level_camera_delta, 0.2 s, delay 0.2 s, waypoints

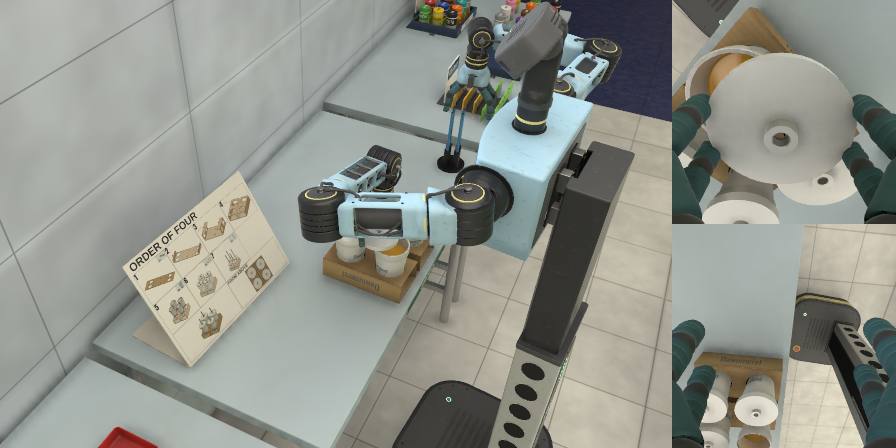R 375 989 1615, 0 100 0, 93 0 -36, 104, tips 18 -60 131, 19 60 131, -19 60 131, -19 -60 131. L 112 1135 1256, -1 100 0, -95 -1 -32, 87, tips 19 50 131, 19 -54 131, -19 -54 131, -19 50 131. Base. Camera 1325, 0 66 75, 100 0 0

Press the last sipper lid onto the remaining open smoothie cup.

R499500499499500500499t500500500i500500500m500500500r500499500 L504500506501500500486t499475499i501539497m501539497r501464496 B500501500
